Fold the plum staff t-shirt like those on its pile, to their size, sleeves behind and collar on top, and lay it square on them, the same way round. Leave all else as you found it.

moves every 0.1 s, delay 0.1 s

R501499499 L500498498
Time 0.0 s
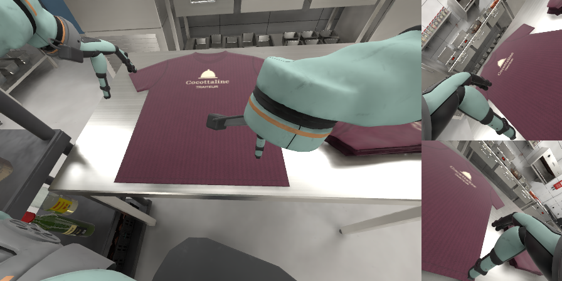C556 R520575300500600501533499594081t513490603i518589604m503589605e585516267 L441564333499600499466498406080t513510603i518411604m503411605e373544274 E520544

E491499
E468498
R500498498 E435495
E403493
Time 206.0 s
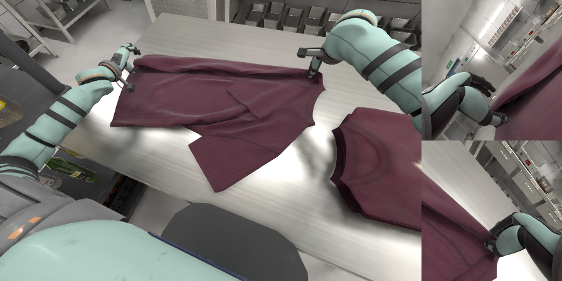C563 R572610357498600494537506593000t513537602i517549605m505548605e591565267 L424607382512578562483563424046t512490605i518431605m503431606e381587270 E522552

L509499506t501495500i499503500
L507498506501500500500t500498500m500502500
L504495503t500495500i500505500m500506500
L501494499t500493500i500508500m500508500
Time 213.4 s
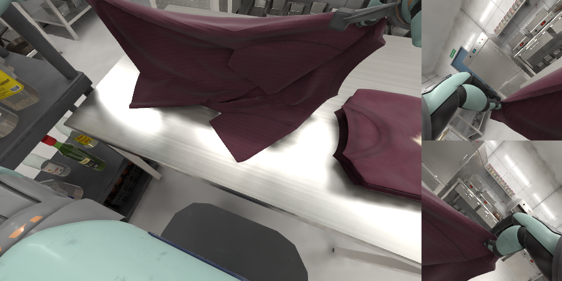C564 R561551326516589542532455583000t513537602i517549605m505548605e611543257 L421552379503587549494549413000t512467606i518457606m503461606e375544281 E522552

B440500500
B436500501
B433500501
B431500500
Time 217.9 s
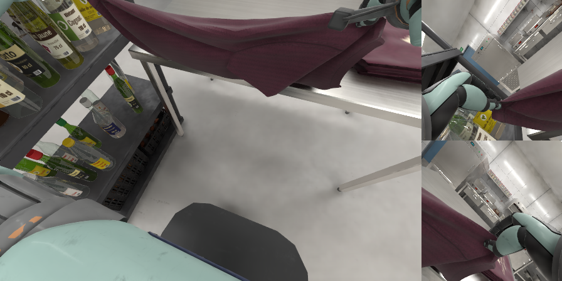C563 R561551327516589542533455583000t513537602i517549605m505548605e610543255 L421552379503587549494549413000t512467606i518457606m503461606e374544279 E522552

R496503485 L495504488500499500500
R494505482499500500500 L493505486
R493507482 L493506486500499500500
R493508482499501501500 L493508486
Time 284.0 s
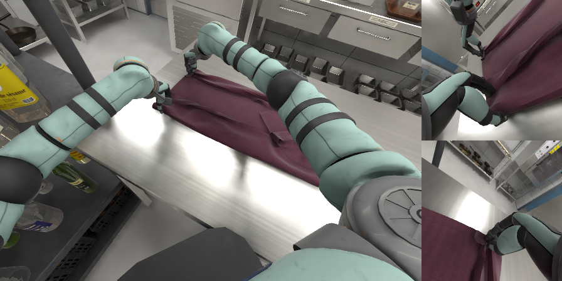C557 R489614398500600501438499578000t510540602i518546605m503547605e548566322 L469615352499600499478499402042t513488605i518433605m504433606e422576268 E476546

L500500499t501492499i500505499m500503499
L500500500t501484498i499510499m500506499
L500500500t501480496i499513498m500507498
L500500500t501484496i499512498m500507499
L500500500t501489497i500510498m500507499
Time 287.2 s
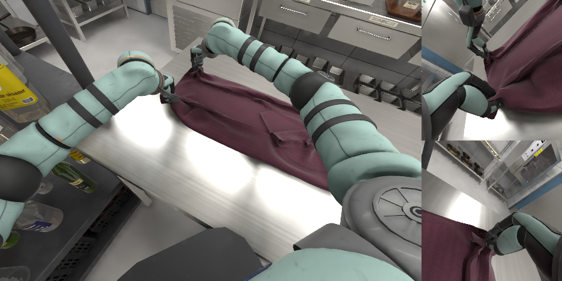C557 R495606395495600508445491583000t510540602i518546605m503547605e564565321 L475608352501600506479506402001t514466603i518451605m503452604e422575269 E476546

R510488493502503501500 L509488494502499499500
R509488493502502501500 L510488493502499499500
R506492496 L506492495
hold
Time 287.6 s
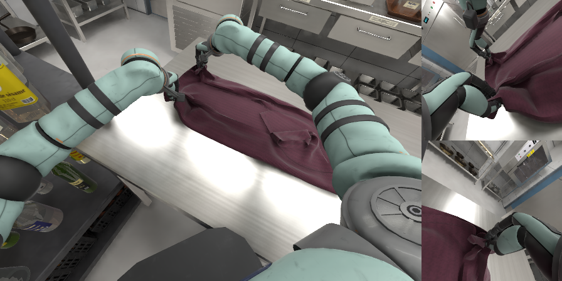C557 R499601393493599512448487585000t510540602i518546605m503547605e570564320 L479603349502599510481510402001t514466603i518451605m503452604e422574269 E476546

L499498499
hold
hold
hold
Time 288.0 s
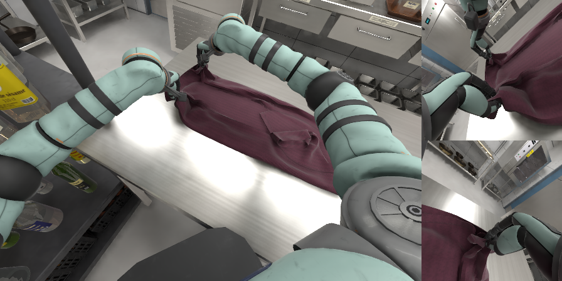C557 R499601393493599511448487585000t510540602i518546605m503547605e571563320 L480602349502599510481510402001t514466603i518451605m503452604e422574269 E476546

hold
R501497497 L501497498
R506490495501501501500 L506490494502500500500
R513481493502502502500 L512482491503500500500
R516477492503503502500 L515478490504499500500
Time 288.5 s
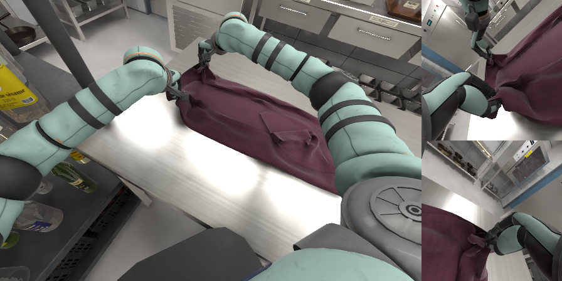C557 R502598392493599513449485585000t510540602i518546605m503547605e573563319 L482600348502599512481512403001t514466603i518451605m503452604e423574269 E476546

R516477492503503502500 L516479489504499499500
R516478492502503502500 L515480489503499499500
R515478493502502501500 L514479490503499499500
R515478493502502501500 L515479490503499500500
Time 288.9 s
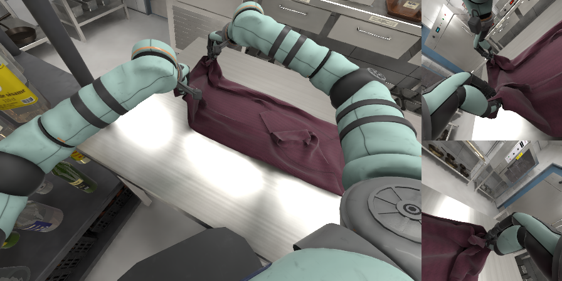C557 R509589389490598517454480586000t510540602i518546605m503547605e582559317 L488591345503598517483518403001t514466603i518451605m503452604e424572270 E476546

R515478492502503502500 L515479489503499500500
R516478492502503502500 L515478489503499499500e507489505
R516478492502503501500 L516478490503499499500e506482506
R515479491502503501500 L515478490502499500500e505478507
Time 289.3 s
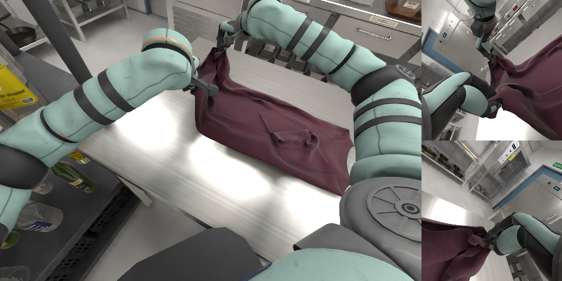C557 R516580386489597521458476587000t510540602i518546605m503547605e589554314 L495582341503598522485522404001t514466603i518451605m503452604e427568272 E476546

R515479491503502501500 L514478490502499500500e507481506
R516479491503502500500 L514478491503498500500e510486505
R515480491502503501500 L514479491
R508488494 L508487494501499499500
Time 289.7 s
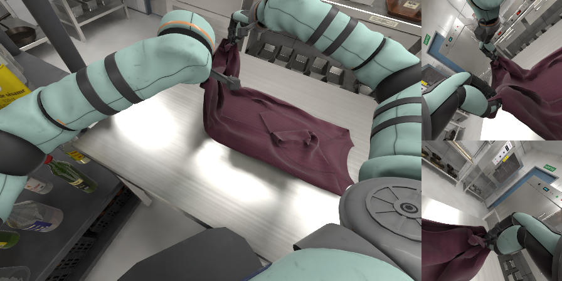C557 R523571383489596526461472588000t510540602i518546605m503547605e596549310 L502573337502597525487526404001t514465603i518451605m503452604e431560275 E476546

R502495497 L502494497501500499500
hold
hold
hold
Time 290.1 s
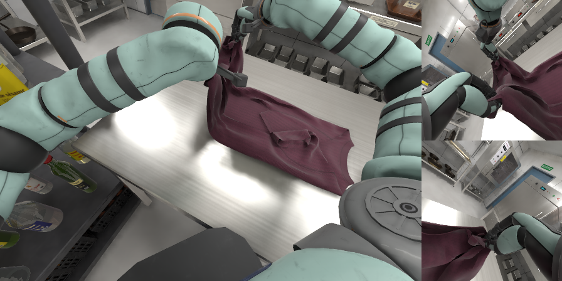C557 R524569382488596526463471588000t510540602i518546605m503547605e598547308 L504571337503596526487527404001t514465603i518451605m503452604e432558275 E476546

hold
hold
hold
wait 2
B499499500
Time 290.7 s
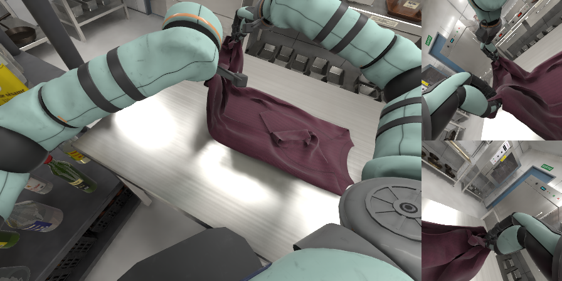C557 R524569382488596526463472588000t510540602i518546605m503547605e598547308 L504571337503596526487527404001t514465603i518451605m503452604e432558276 E476546

B493494500
B483486500
B474478500
B466471500
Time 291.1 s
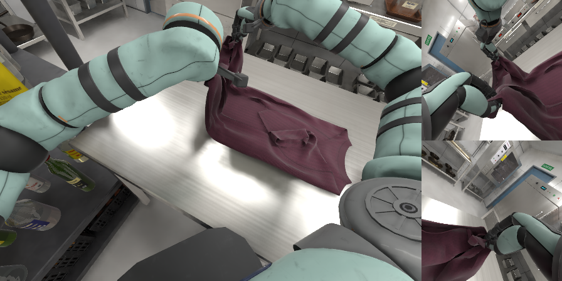C558 R525570382489596526462472588000t510540602i518546605m503547605e601546307 L504571336504596526487526404001t514465603i518451605m503452604e435558274 E476546

B460466500
B455463500
B453461500
B453460500
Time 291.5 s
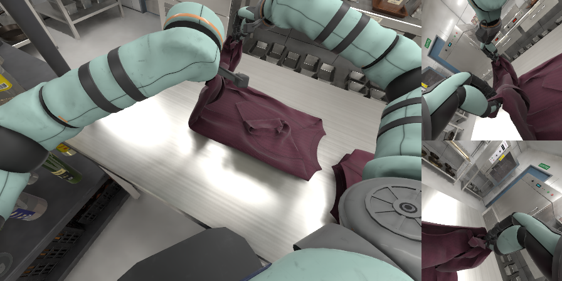C557 R525569382488596526463471588000t510540602i518546605m503547605e599547308 L504571336503596526487527404001t514465603i518451605m503452604e433558275 E476546

B455462499
B459466499
B465471500
B473477500
